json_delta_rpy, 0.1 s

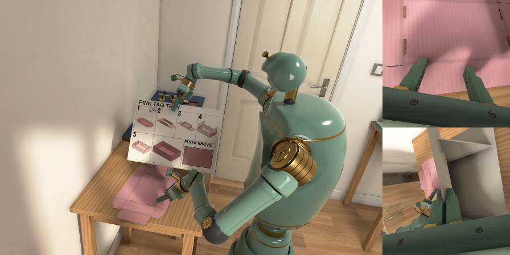R 521 -276 324, 36 46 -81, -1 -87 -50, 3. L 493 -10 18, 64 -24 -73, -35 -94 0, 60. Base. Camera 291 999 910, 10 -88 -46, -98 -15 9

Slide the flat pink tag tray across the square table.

{"right": {"grip": 0.00}, "left": {"position": {"x": -19.8, "y": 5.4, "z": 0.1}}}
